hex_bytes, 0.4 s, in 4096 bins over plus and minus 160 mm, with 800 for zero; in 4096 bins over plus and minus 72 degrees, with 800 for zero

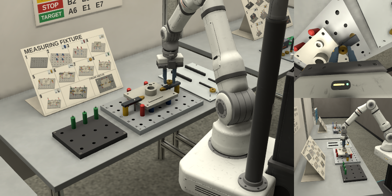R 96 850 1710, 0 100 0, 99 0 17, 28. Camera 949, 0 48 88, 100 0 0

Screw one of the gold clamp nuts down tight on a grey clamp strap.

8037FD78A800800800FFF
